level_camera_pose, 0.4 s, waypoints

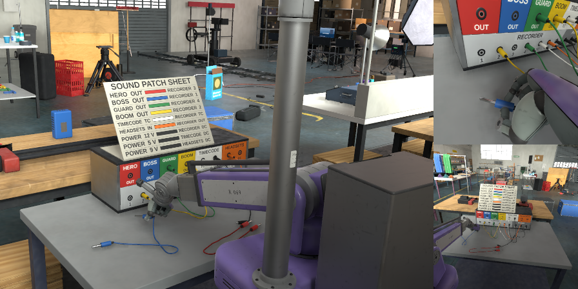R -213 723 1524, -45 89 5, 19 5 98, 0, tips 17 35 105, 20 58 104, 7 32 70, -8 29 64, -17 31 57. Base. Camera 751, 1 28 96, 100 -4 0
R447681631455589505519505598000t500500500i500500500m500500500r500500500l500500500 B500500500

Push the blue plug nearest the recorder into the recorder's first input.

R446681631455589505519505598001t500507495i500491495r500500499l501499501
